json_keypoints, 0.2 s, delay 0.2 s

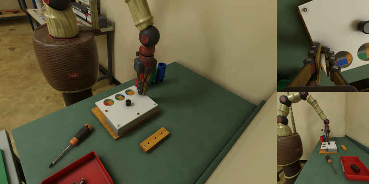R 508 303 85, 0 -1 -100, 0 -100 1, 7. Base. Camera 1033 9 581, -68 36 -64, 40 91 9
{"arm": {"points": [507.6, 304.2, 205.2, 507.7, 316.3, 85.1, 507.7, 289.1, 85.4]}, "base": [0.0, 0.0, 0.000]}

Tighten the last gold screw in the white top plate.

{"arm": {"points": [506.4, 305.3, 205.3, 516.0, 311.3, 85.2, 494.4, 296.8, 85.5]}, "base": [-0.1, -0.1, 0.000]}
